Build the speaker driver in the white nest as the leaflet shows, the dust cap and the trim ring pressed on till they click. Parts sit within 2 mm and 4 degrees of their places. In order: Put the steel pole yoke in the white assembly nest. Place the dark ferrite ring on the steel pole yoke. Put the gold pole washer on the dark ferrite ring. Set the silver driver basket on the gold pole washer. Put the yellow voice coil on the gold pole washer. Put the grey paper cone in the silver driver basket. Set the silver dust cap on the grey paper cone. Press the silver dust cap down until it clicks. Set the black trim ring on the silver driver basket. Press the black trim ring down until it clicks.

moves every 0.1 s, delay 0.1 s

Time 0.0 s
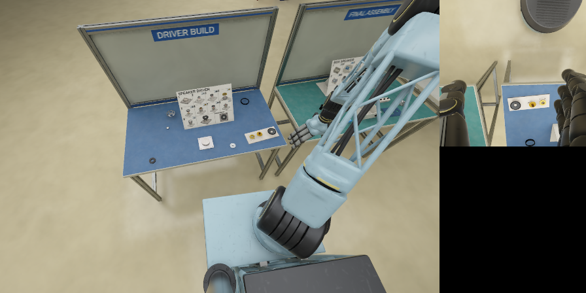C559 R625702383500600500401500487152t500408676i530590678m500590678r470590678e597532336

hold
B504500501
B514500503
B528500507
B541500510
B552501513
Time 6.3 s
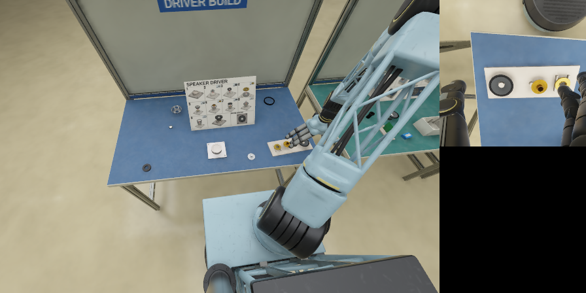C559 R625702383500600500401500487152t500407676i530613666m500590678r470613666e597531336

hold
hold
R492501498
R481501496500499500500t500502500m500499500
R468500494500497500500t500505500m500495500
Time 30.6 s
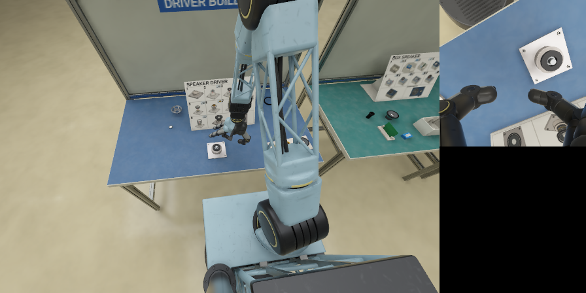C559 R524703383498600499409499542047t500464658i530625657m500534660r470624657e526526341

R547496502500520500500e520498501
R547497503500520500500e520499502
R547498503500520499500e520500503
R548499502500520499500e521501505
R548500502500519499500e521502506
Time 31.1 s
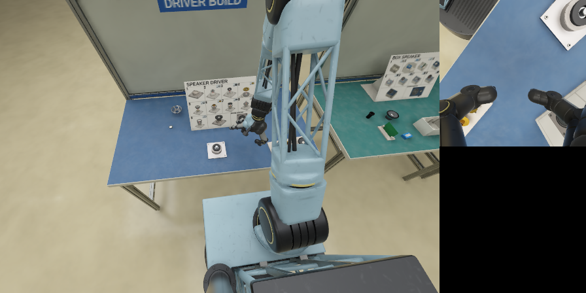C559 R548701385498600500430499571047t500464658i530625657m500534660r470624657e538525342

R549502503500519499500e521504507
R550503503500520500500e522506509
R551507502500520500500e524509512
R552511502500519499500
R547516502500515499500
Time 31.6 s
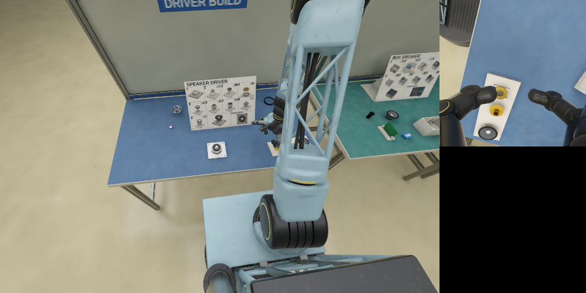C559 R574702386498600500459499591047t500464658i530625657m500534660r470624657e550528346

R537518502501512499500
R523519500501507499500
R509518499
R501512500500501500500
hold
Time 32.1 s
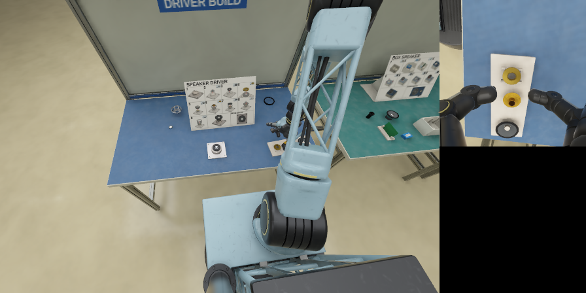C559 R590712387499600501476499597047t500464658i530625657m500534660r470624657e561535354

hold
hold
R499507500
R498515500
R498521500500500499500
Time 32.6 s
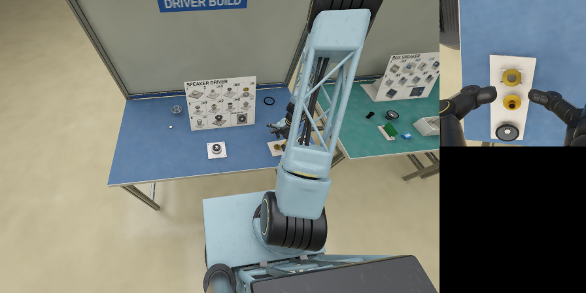C559 R590714387499600500477499597047t500464658i530625657m500534660r470624657e563536355

R499521499
R499519499
R500516499
R500511500
R499506499
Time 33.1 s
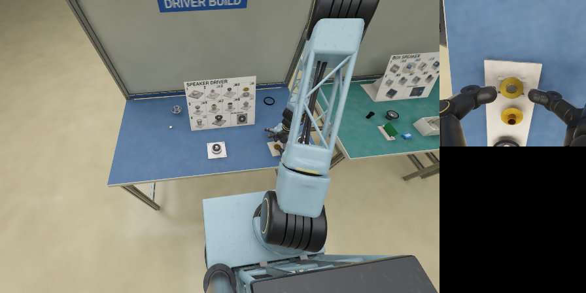C559 R589724387500600500477500597047t500464658i530625657m500534660r470624657e567544361

R500502499
hold
R500500500
Rt500501500m500498500
Rt500504500m500495500
hold
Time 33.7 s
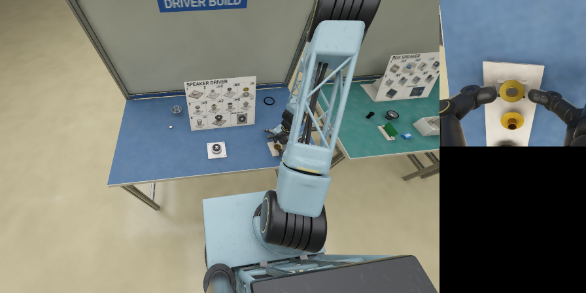C559 R589725386500600500477500597047t500464658i530625657m500534660r470624657e568545362

Rm500495500
Rt500504500m500495500
Rt500506500m500495500
Rm500495500
Rm500495500
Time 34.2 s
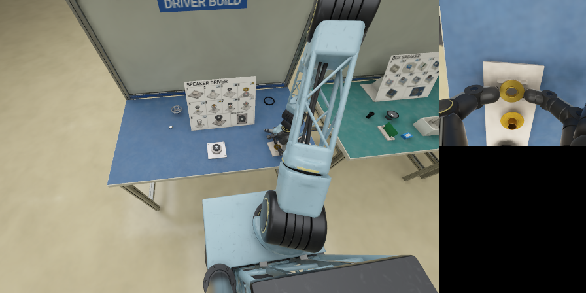C559 R589725386500600500477500597034t500469658i530625657m500526660r470624657e568545362

Rt500500499i500499501m500496498r500499501
Rt500502498i500494505m500494497r500493506
Ri500493506
Rt500504498i500493506m500493497r500492506
Ri500492506r500492506
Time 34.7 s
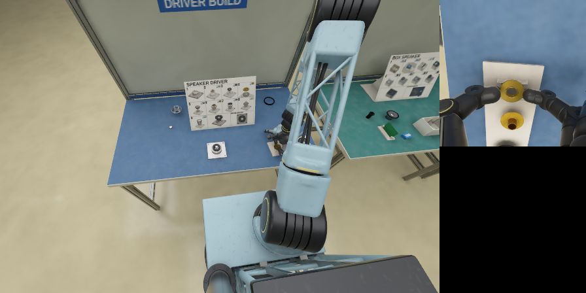C559 R589725386500600500477500597033t500469658i530619661m500526660r470619662e568545362

Ri500492506r500492506
Ri500492506r500492505
R500499500i500492505r500492505
R500492500r500493504
R497483500i500497502r500492504
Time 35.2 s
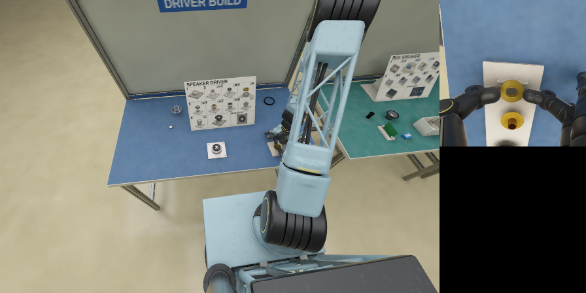C559 R589725386500600500477500597033t500469658i530608670m500526660r470607670e568545362

R487474500i500496502
R476471499
R464473500e456479484
R455477499i500497501
R449482499
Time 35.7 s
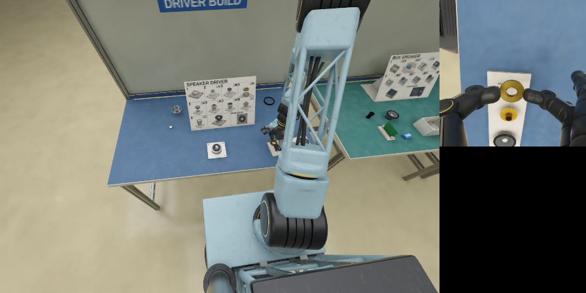C559 R578712386500600501477499597033t500469658i530603673m500526660r470600673e556535355

R446486498
R445490498
R444491498
R443492497
R443494496e456497484
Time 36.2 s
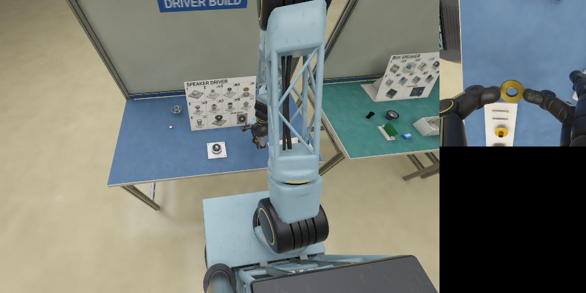C559 R550706385500600501477499597033t500469658i530600673m500526660r470600673e534529347

R443496497
R443498498
R444500498
R445503498
R445506498
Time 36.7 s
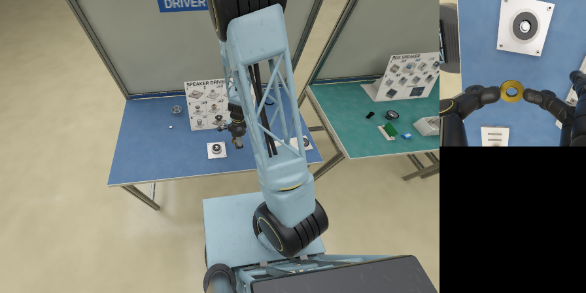C559 R521705384501600500477500597033t500469658i530601673m500526660r470600673e512529339

R447509498e465511492
R455513498e470514497
R466517499e478515503
R481518500e489514509
R493517500e498512513
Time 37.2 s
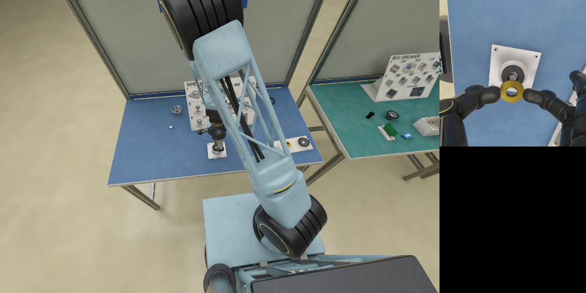C559 R499711383501600500477500597033t500469658i530601673m500526660r470600673e495535335

R499510500e503506510
Re503502505
hold
hold
hold
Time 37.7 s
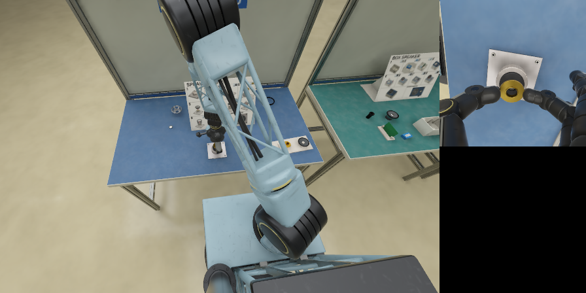C559 R497715383500600500477500597033t500469658i530601673m500526660r470600673e494538339

R500502500
R500504500
R500506500
R500505500
R501505500
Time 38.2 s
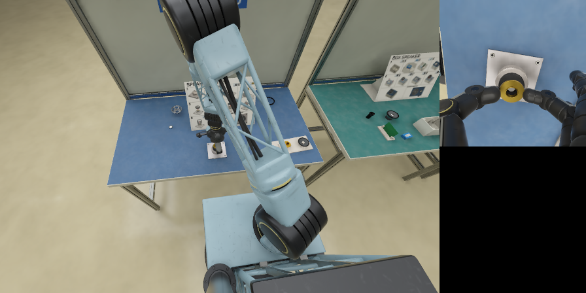C559 R497717383500600500477500597033t500469658i530601673m500526660r470600673e494539340

R501506500
R501506500
R500505500
hold
hold
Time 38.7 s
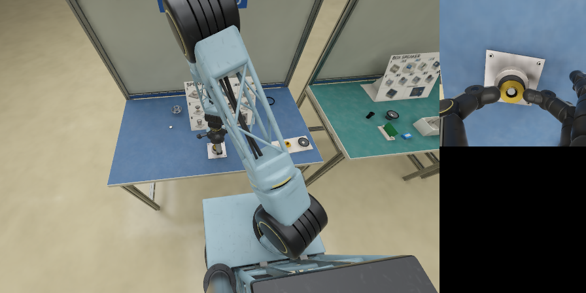C559 R498719383500600500477500597033t500469658i530601673m500526660r470600673e494541343

R500496500
R499493499499500501500
R499493499497500504500
R501497500496500507500
R502500501497500506500
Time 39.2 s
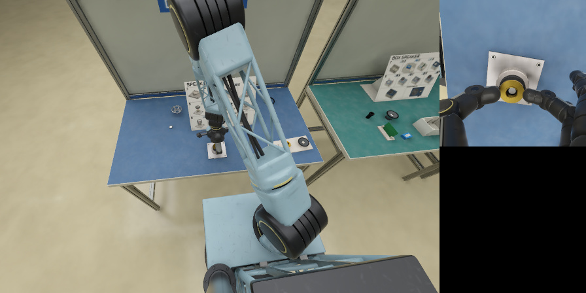C559 R497717383497600498477501597033t500469658i530601673m500526660r470600673e497540343

hold
hold
R499500500500500501500
hold
hold
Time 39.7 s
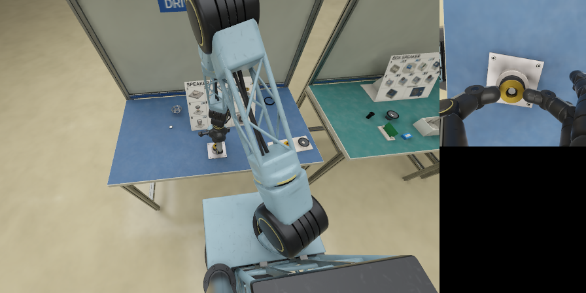C559 R497717383493600496477502597033t500469658i530601673m500526660r470600673e503539346

hold
R500502500
R501504500
R500506500
R500505499
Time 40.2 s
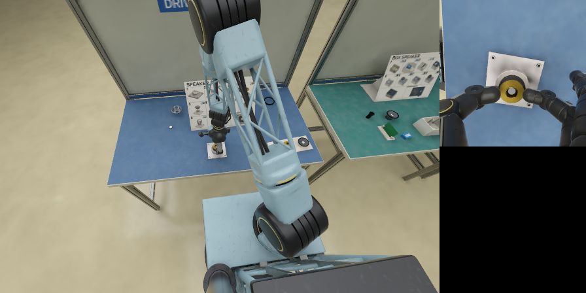C559 R497718383492600496477502597033t500469658i530601673m500526660r470600673e504540347

hold
hold
R500500500
hold
hold
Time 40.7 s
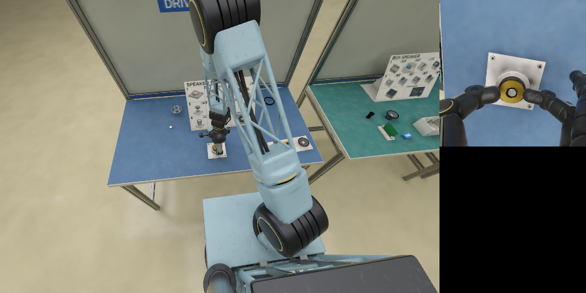C559 R497719383492600496477502597033t500469658i530601673m500526660r470600673e504541348

R500500501
Rt500502499m500496499
Rt500501500m500499500
Rt500499500m500501500
hold
Rt500498500m500502500
Rt500497500i500506497m500504500r500506497
Rt500495500i500514492m500507500r500513492
Ri500516490r500515491
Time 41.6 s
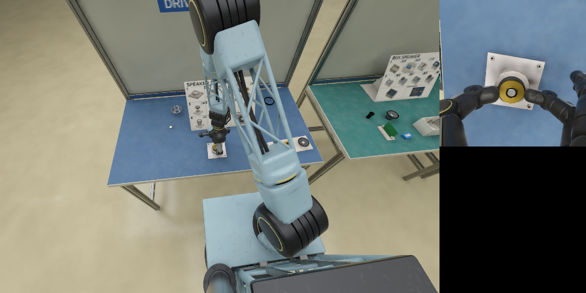C559 R497720383492600496477502597038t500467658i530603672m500528660r470603672e504541348

Rt500498500i500515489r500514491
Ri500511491r500510493
R500497500t500497503i500508493m500504503r500509493
R500490499t500493508i500505496m500507508
R496484500500497500500t500490513i500503498m500507511
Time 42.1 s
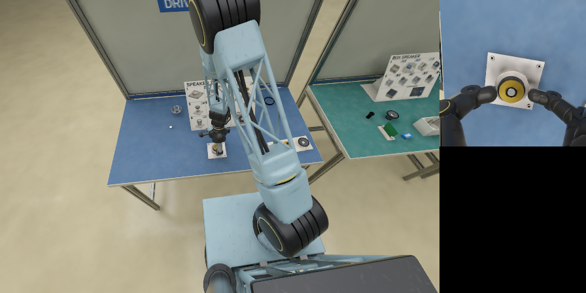C559 R497719383492600496477502597049t500463660i530622658m500535662r470621660e504540348

R487481502500491499500t500490514m500506512r500502498
R476482506500486499500t500490510m500511510
R463483509500485499500t500491506m500512507e473498478
R455483513500485499500t500494502e470501479
R448484515500484499500e469504480
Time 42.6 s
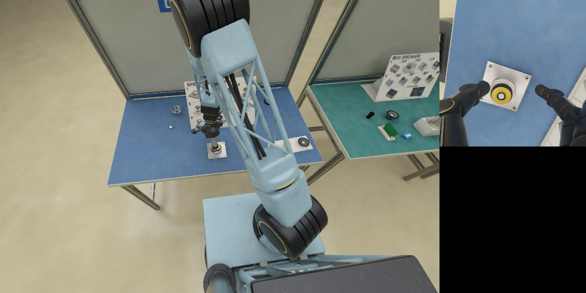C559 R486710385494600495459502591080t500447676i530625657m500551678r470624657e498536339

R447486517501485499500e472507485
R450487521501486499500t500499500e475509489
R454489527501488499500t500499500e477513495
R458493535502491499500
R460497541502494499500
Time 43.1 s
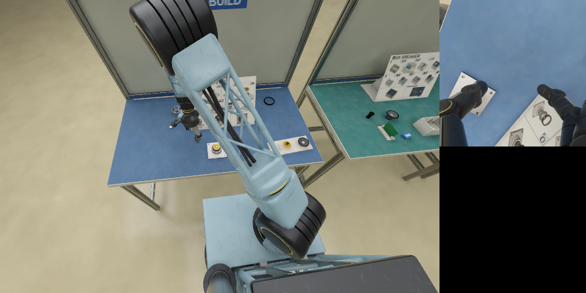C559 R461703396498600495438502578085t500445676i530625657m500553678r470624657e484540332

R462500545502496499500
R464502546
R465504545502498500500
R466505546502497500500
R467505547502497500500e485539520
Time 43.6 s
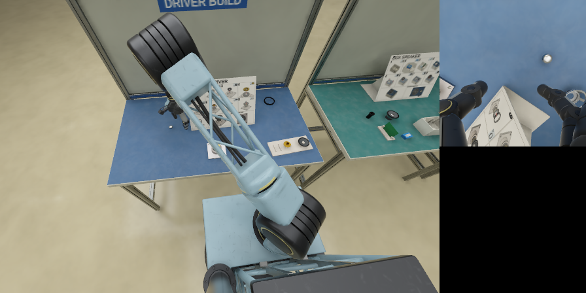C559 R441703419500600497433502574085t500445676i530625657m500553678r470624657e474555339

R470504550502498500500e488542522
R474503551502498500500e493544525
R481502553e499546528
R487503553501498501500
R494504548501497501500
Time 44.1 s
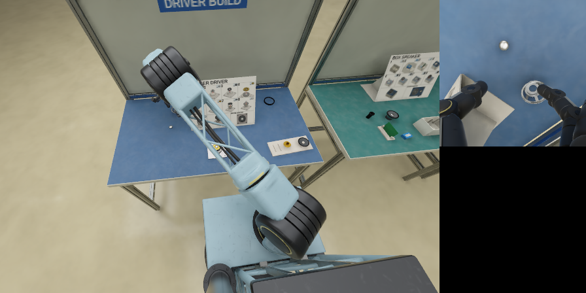C559 R428705445502600498430502572085t500445676i530625657m500553678r470624657e469578351

R498506539501496501500
R500508526502496501500
R500512513502497501500
R500512504501498501500
hold
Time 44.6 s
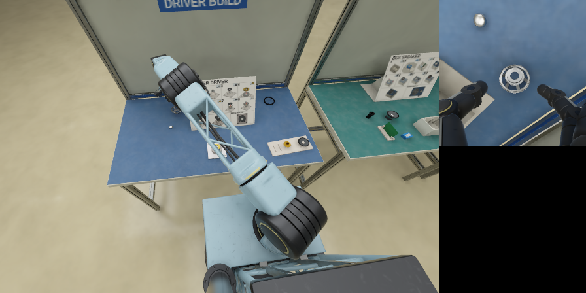C559 R427709459502600499426501567085t500445676i530625657m500553678r470624657e473596363

hold
hold
R500500499
R500504501
R501510503
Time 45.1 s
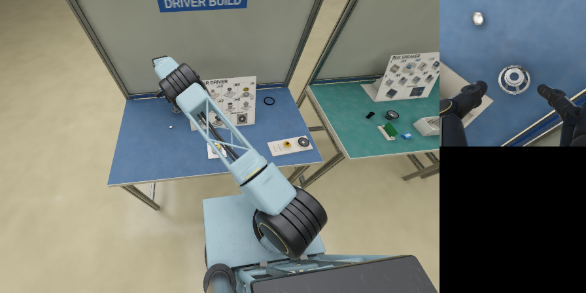C559 R427710459501600500426501567085t500445676i530625657m500553678r470624657e473597363

R501517505500500501500
R501522504
R501521503
R500518500
R500514500
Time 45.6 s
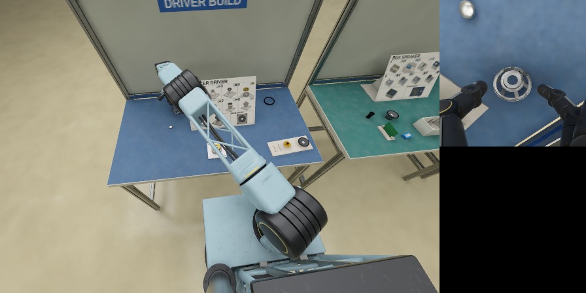C559 R427719461500600500426500567085t500445676i530625657m500553678r470624657e474604365

R500508500
R501504500
hold
hold
R500500500
Rt500503500m500497500
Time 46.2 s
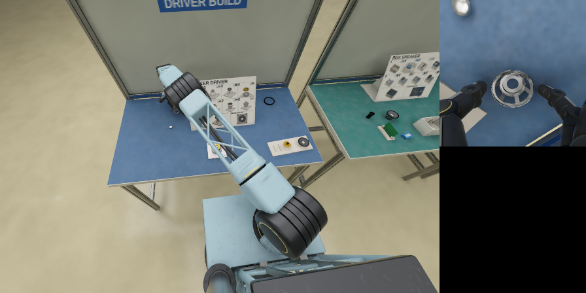C559 R427723461500600500426500567085t500445676i530625657m500553678r470624657e474607366

Rt500506500m500494500
Rt500510495m500490495
Rt500507495m500493495
Rt500505500i500498501m500494500r500497503
Rt500504501i500495504m500494500r500493506
Rt500505499i500493506m500493498r500493506
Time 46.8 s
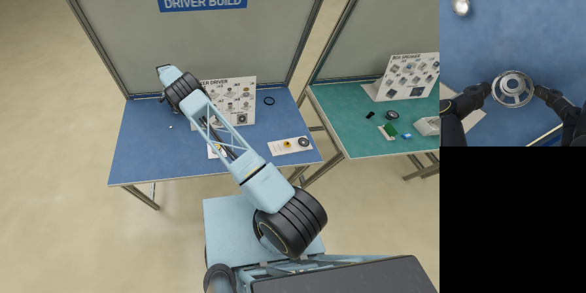C559 R427723461500600500426500567069t500453673i530623658m500545676r470623658e474607366

Ri500492506r500492506
Ri500492506r500492506
Ri500492506m500494499r500492506
Ri500492505r500492505
R500497499i500493504
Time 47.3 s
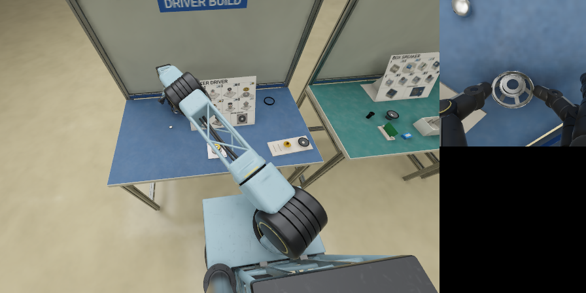C559 R427723461500600500426500567067t500454672i530612667m500544674r470612667e474607366

R500491498
R500486492i500498501r500498501
R501485482
R501485469
R503485458e488451473
